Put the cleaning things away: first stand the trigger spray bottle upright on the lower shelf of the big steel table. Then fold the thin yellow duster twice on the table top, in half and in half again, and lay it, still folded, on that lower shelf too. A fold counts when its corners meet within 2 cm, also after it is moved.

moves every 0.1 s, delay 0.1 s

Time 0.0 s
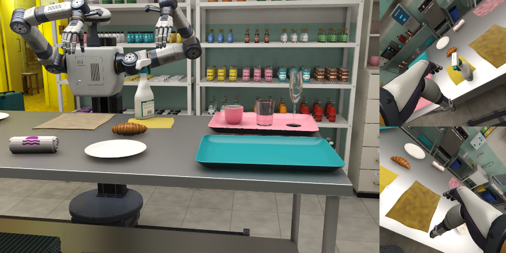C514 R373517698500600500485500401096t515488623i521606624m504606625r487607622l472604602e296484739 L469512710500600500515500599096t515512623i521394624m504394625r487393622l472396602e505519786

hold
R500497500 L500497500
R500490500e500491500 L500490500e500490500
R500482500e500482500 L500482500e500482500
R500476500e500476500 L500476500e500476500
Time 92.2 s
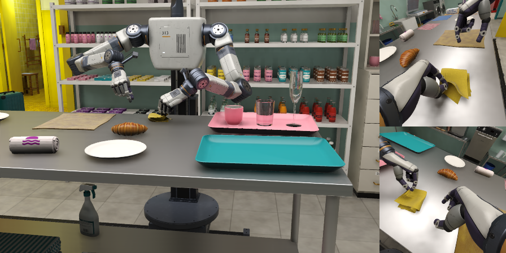C514 R435570682537593499501499400031t515515624i515579625m506543575r490540566l478539560e355538762 L473585666470588537585507552000t517458622i517448623m507455563r490458556l478458551e562568717

R515501511487496506500t501509499i501492499m500500498r500500498l500501498 L498494500503500501500
R518502513486495507500t500496501i500504501m500500501r500500501l500500501 L498494500503500501500
R519502515485495507500l500500501 L498493499503500501500
R520502514484495507500t499494501 L497492499503500501500
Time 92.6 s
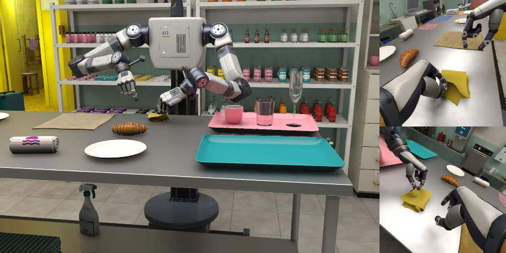C514 R440571686530594485508482402020t516522624i516572625m507543573r490540565l479539558e356542765 L472583666469586540585506552000t517458622i517448623m507455563r490458556l478458551e561567716

R521503513483495506500 L497492499503499501500
R523505510483495505500 L496493499503499500500
R525507507482496504500 L496493499503500500500
R527509504482497502500e521529515 L496493499503500501500
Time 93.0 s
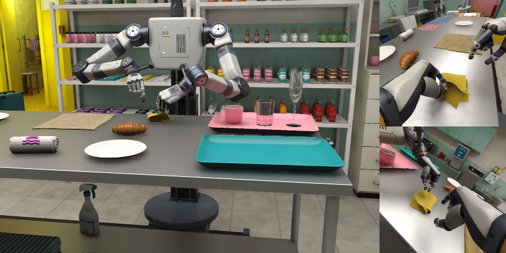C514 R449572691525590465517460410028t515517625i515577626m506543574r490540566l479539560e360550771 L471580666468584543585505553000t517458622i517448623m507455563r490458556l478458551e559566714

R527509502482498501500e524529517 L496493499503500501500
R527509502482498501500e525528518 L496494499503500501500
R526509503482498501500e526527520 L495494500502500501500
R522508502484498501500 L496495500502499501500
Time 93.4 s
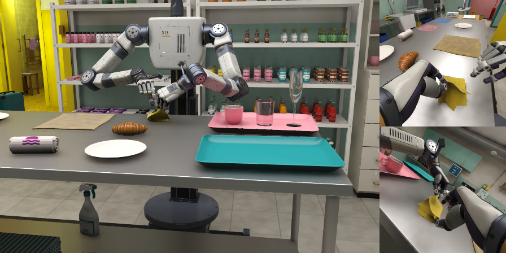C514 R460575692525579444521439423028t515516625i515577626m506543574r490540566l479539560e370562777 L469577666467582547585504553000t517458622i517448623m507455563r490458556l478458551e557565712

R518507501487498501500 L496495499502499501500
R514505500490499500500 L497496499
R510504500492499500500 L498497499501500500500
R506502500
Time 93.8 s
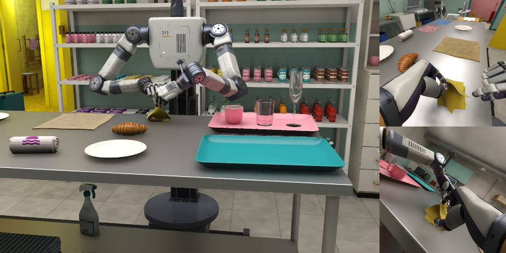C514 R468577693526567431523426437028t515516625i515577626m506543574r490540566l479539560e378570784 L467575666465580549584503554000t517458622i517448623m507455563r490458556l478458551e556565712

hold
R500500500
hold
hold
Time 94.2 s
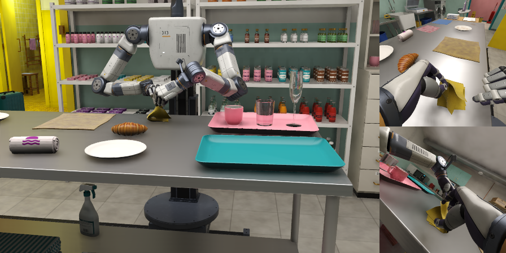C514 R469578693527564428523423440028t515516625i515577626m506543574r490540566l479539560e380571786 L467574665466580549584503554000t517458622i517448623m507455563r490458556l478458551e556565711

hold
L502503499497500499500
L504507497494500497500
L506510494492499496500
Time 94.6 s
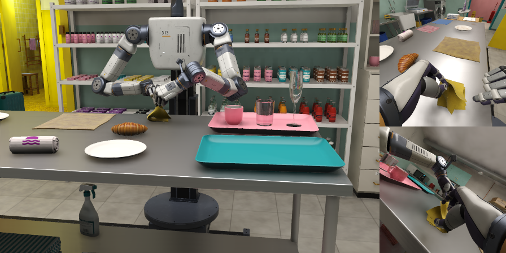C514 R469578693527564428523424440028t515516625i515577626m506543574r490540566l479539560e380571786 L467575665466581548584503554000t517458622i517448623m507455563r490458556l478458551e556565711

L507513493490498495500
L507516494489499495500
L506517495490499495500t502471485
L505516495491499496500
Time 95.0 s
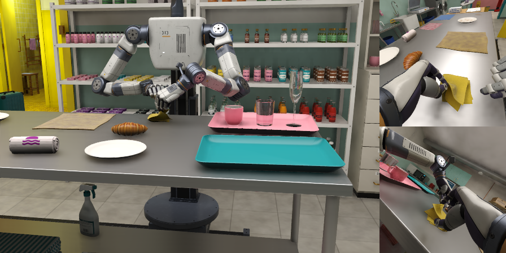C514 R469578693527564428523424440028t515516625i515577626m506543574r490540566l479539560e380571786 L470580663472589537584504554000t517458622i517448623m507455563r490458556l478458551e559565712

L504514496493499496500
L503510497495500497500
L502507498497500498500
L501504499
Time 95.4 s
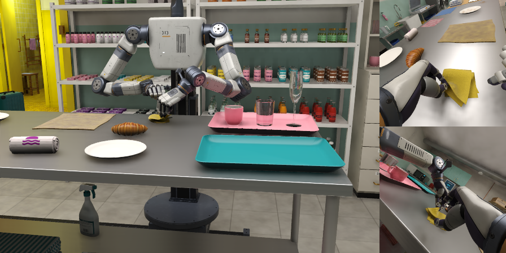C514 R469578693527564428523424440028t515516625i515577626m506543574r490540566l479539560e380571786 L472586661477593527584505555000t517458622i517448623m507455563r490458556l478458551e561566714

hold
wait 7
L502499500r500499500
L503498500t501480490i504519490m500500502r500500501l500501501
L504497500t499499499i500501499m500501505r500502506l501502503
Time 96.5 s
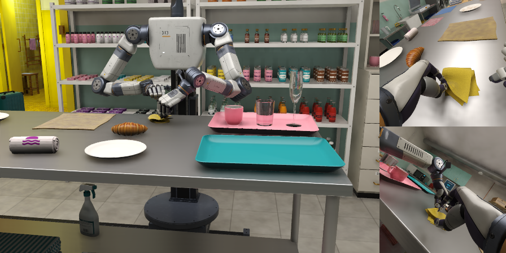C514 R469578693527564428523424440028t515516625i515577626m506543574r490540566l479539560e380571786 L473587660477594526584505554000t517458622i517448623m507455563r490457556l478458551e561566714

L504497500t498515502i499485502m500501509r500502505l500501505
L504497500t498517502i498483502m500501505r500502507l501502507
L504498500t498517502i498484502
L505497500t499507501i499494501m500500502r500500504
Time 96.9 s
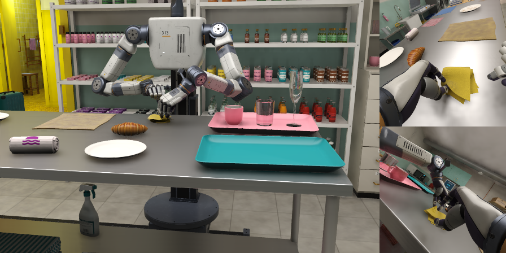C514 R469578693527564428523424440028t515516625i515577626m506543574r490540566l479539560e380571786 L474586660477594526584505555008t516469624i516436625m507456571r490460562l478460556e562565714

L504497500
L502498500t500499500i500501500
Lm499500502
hold
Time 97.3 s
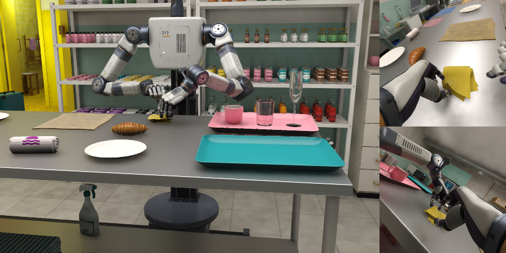C514 R469578693527564428523424440028t515516625i515577626m506543574r490540566l479539560e380571786 L476585661477594526584505555017t515476625i515430626m506457573r490460566l479461559e563565715

hold
R498497498503501501500t500504499i500497499 L504490500m500500501
R496494496507502502500t500510499i500491499m500500498r500500498l500500498 L508480500
R493492494512503504500t500504500i500496500m500501500r500500499l500500499 L512472500500498501500
R492492492515503505500t501509499i501492499m500500498r500500498l500500498 L516470501500495501500
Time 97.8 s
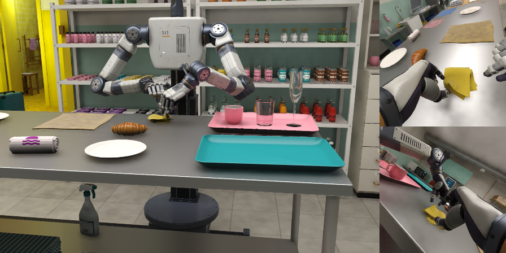C514 R468576692524569432523428435020t515522624i515572625m507543573r490540565l479539559e379571783 L478579661477594526584505555017t515476625i515430626m506457574r490460566l479461559e565564714

R493493489517503505500t500496500i500503500m500500501r500500501l500500501 L521471503501490501500
R495495486518503505500 L525475504502486501500
R497496484519503505500e505494454 L527478504502484502500
R497496484519503505500e508493454 L528479504502483502500
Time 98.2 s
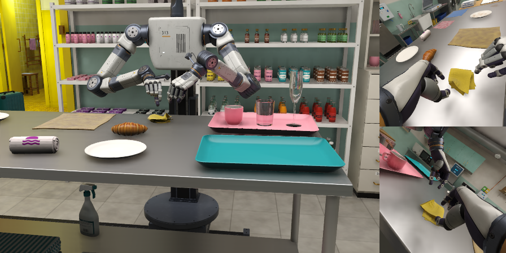C514 R465575687515585450525448419022t515521624i516573625m507543574r490540566l479539559e378568769 L486568662472593523574506567017t515476625i515430626m506457574r490460566l479461559e572562715

R497497482519504504500e511492455 L528481505503483502500
R498499480519504504500 L529483506503483502500
R499501477519504504500 L531486508503483501500
R501503476518504504500 L531489509503484500500e520498517
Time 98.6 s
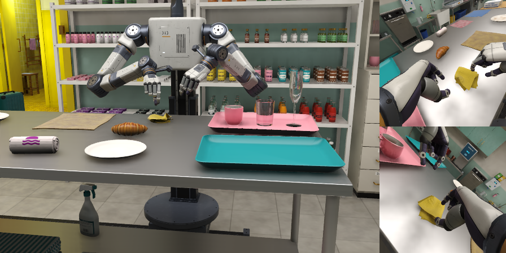C514 R464574680507596474523473407024t515519624i516574625m507543574r490540566l479539559e383565751 L498560665464591518555505584017t515476625i515430626m506457574r490460566l479461559e581561721

R502503478516504503500 L527492508503486499500
R502503481513503502500 L523494507503489499500
R501502485510502502500 L518496506502491500500
R501502489507501501500 L513497505502493500500
